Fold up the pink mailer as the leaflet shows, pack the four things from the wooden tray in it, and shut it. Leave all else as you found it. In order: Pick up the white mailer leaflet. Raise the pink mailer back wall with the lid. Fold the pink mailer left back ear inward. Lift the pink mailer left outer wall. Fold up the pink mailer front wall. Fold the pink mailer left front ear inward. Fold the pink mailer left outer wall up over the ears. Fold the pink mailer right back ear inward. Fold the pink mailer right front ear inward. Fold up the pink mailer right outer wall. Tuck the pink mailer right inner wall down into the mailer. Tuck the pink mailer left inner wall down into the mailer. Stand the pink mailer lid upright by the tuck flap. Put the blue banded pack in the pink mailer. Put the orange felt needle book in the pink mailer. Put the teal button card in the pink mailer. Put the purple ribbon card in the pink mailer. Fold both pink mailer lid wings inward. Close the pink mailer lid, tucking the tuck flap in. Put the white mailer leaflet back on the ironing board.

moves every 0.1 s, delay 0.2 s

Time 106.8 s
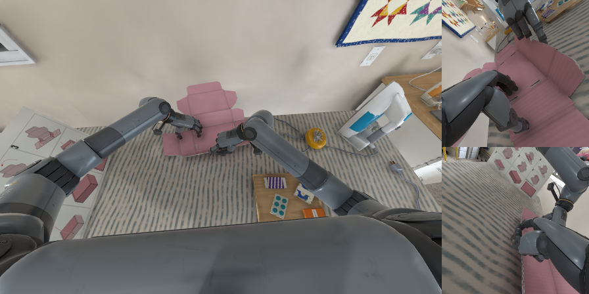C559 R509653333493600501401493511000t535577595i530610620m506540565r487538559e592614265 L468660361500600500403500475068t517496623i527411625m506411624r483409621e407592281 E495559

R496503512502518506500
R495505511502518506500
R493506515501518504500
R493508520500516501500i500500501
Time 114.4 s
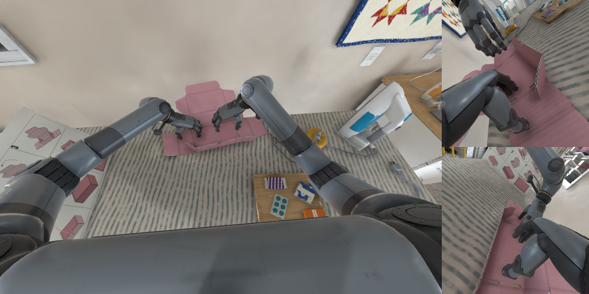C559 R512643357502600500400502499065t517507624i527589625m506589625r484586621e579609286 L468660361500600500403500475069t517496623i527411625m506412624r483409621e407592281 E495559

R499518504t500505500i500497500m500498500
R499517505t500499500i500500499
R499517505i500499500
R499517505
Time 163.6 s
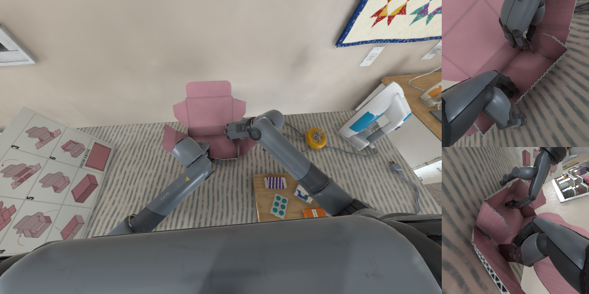C559 R519654354497589545400499496000t517541622i524554624m506553623r487552620e592615263 L487659327499599486489486402049t517485623i527420625m506420625r485421621e430622241 E495559

L498500499i500504500m500502500
L498493504i499506500
L499487514m500499500
L500487520i500499500
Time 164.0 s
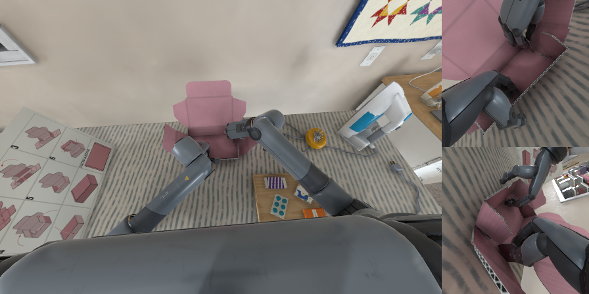C559 R520653353497589545400499496000t517541622i524554624m506553623r487552620e592615263 L487658327498599483489483402046t517485623i526423625m506422625r485421621e431622242 E495559

L500490522i500497500
L499492518
L499493510
L500492500t500505501i500495500m500495500r500495500
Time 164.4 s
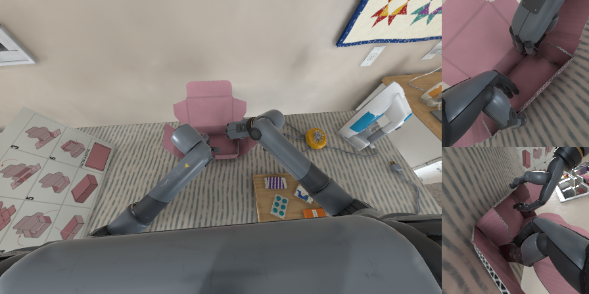C559 R519653353497589545400499496000t517541622i524554624m506553623r487552620e592615263 L486653334498598482489482402048t517485623i526422625m506421625r485421621e433622249 E495559

L501486490t500512500i501490500m500490500r499490500
L501480486501500500500t500516500i501485500m500485500r499486500
R503512503 L498475489503499501500t500517500i501484500m500484500r499484500
L492478494509496501500t500516499i501487500m500483500r498483499
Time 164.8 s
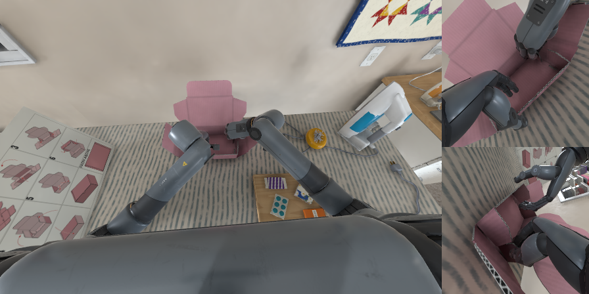C559 R520653353498589545400499496000t517541622i524554624m506553623r487552620e592615263 L487646330498599483489483402069t517496624i527411625m506411625r484411622e432622247 E495559

L484488500519492500500t500511498i501492499m500488500
L478496503527490500500i501494498r499493500
L476500503530490500500e476492452
L480507503526491500500e483491457
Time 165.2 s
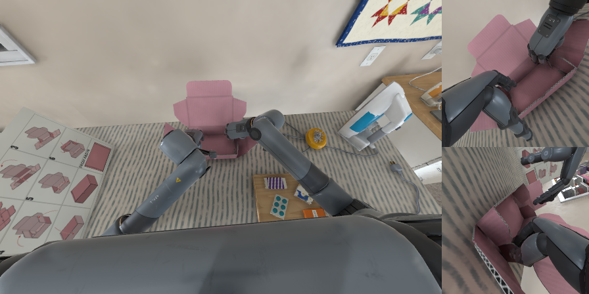C559 R519653353497589545400499496000t517541622i524554624m506553623r487552620e592615262 L480639329498599510500510400096t517513622i529399625m506394625r482394621e426621235 E495559

L485519503517493500500e492492468
L490522503509495500500
L495514502504498500500
R502512502
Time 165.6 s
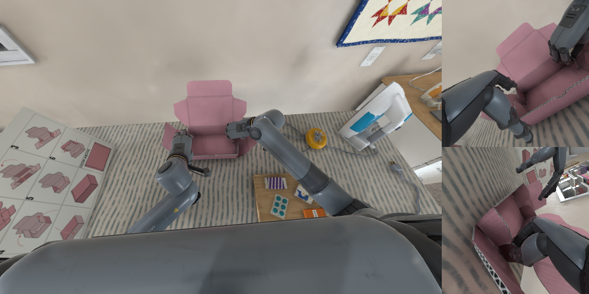C559 R520654354498589545400499496000t517541622i524554624m506553623r487552620e592615263 L473644330495593537510537408096t517513622i529398625m506393625r482393621e421618221 E495559

L500502502500500500500
hold
L501504507498501500500
L501509516494504499500
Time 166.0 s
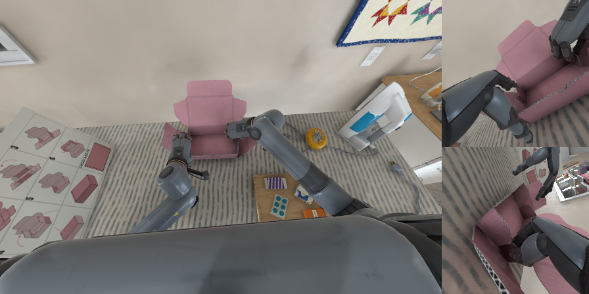C559 R520653354498589545400499496000t517541622i524554624m506553623r487552620e592615263 L472645330495592538511539408096t517513622i529398625m506393625r482393621e421618220 E495559

L501509522493504499500
L500504524494502499500
L499502522494501499500
L499502518493501499500
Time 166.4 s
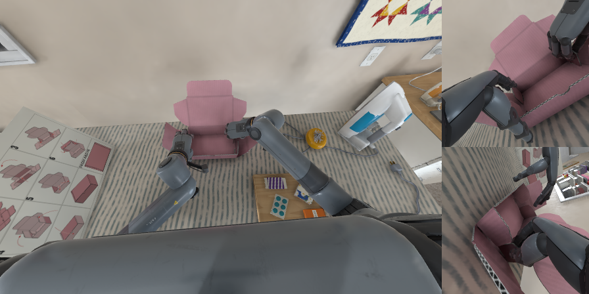C559 R520653354498589545400499496000t517541622i524554624m506553623r487552620e592615262 L472647337498595530507530405096t517513622i529398625m506393625r482393621e421619228 E495559

L499504514490500500500
L500507509486500500500t500499501
L500508505486500499500
Lt500498501
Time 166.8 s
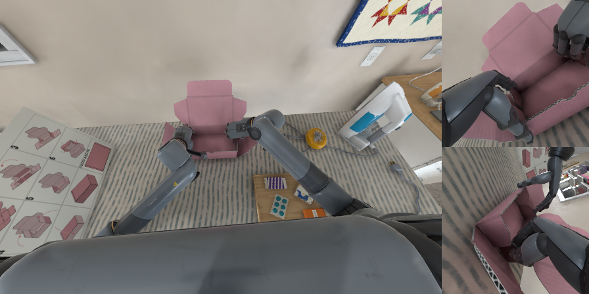C559 R520654354498589545400499496000t517541622i524554624m506553623r487552620e592615263 L472648342499599517507517402096t517514621i529398625m506393624r482393621e423620238 E495559

L500511502
Lt500498501
hold
R502510502497501499500t502517493i499490496m500496498r500498499 Lm500502502
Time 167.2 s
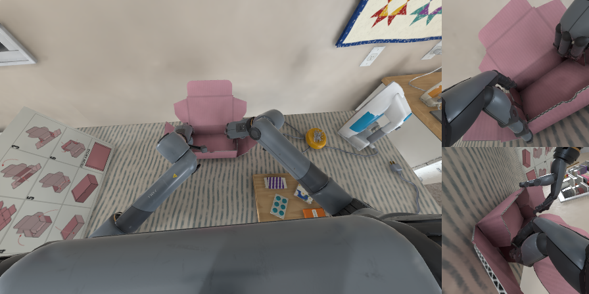C559 R520654354498589545400499496000t517541622i524554624m506553623r487552620e592615263 L472647342499599513507513401096t517513622i529398625m506392623r482393621e423620240 E495559

R502505503497503499500t500502500i500499500m500499500r500499500
R502502503498503500500t500499500i500501500m500501500r500501500
R502503503498502500500t500499500i500501500m500501500r500501500 Lm500502502
R502494502t500499499i500502499m500502499r500502499e499501500 Lm500503502
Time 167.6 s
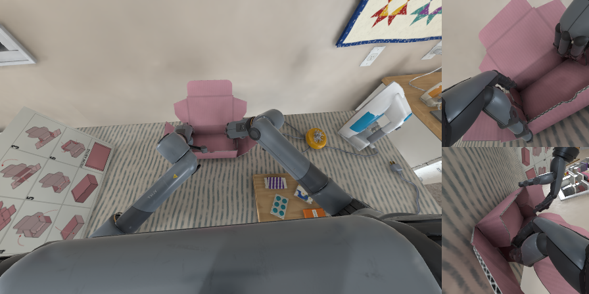C559 R520653354499590544400500499000t516539623i524556625m506555624r487553621e591616262 L472647342499599513507513401096t517513622i529398625m506392624r482393621e423620240 E495559

R502475499t500498500i500503500m500502500r500502499e502499501
R504462497497500503500t501492500i501508500m500509500r499506499e507495504
R510463498490499507500t501486500i501513500m500514501r499513500e509492509
R515468500484498511500t501489500m500511501r499513501 Lm500504502
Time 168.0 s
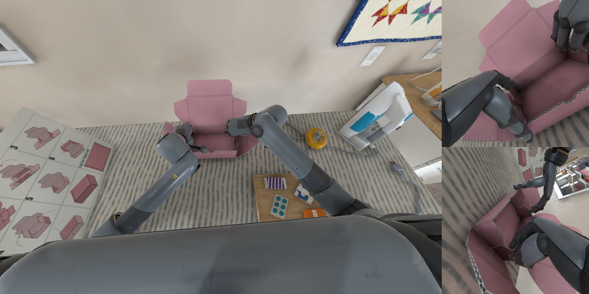C559 R521643352498591542400498499007t516535623i525559625m506559623r486557620e593615263 L472647342499599513507513401096t517513622i529398625m506392624r482393621e423620240 E495559

R518470501481498514500 Lt501500500m500504503
R526476503482498516500t500497500 Lm500505503
R540483507485497517500t500496500i500503500m500503500r500503500
R551491510487496517500r500503500
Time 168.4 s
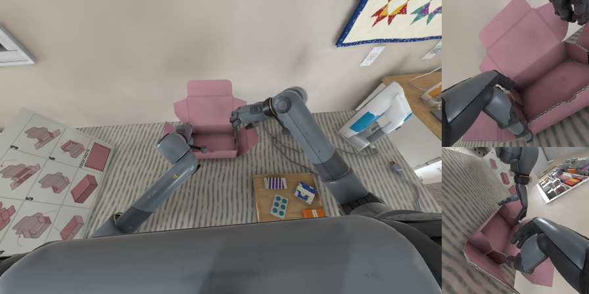C559 R529630350479596519402479499029t517524623i526570624m506570624r485570621e596611267 L472647342499599513507514401096t517513622i529398625m506392625r482393621e423620240 E495559

R554496511488496517500
R546507509490497514500 Lm500505502
R532526507495498507500 Lt499500500
R516538504
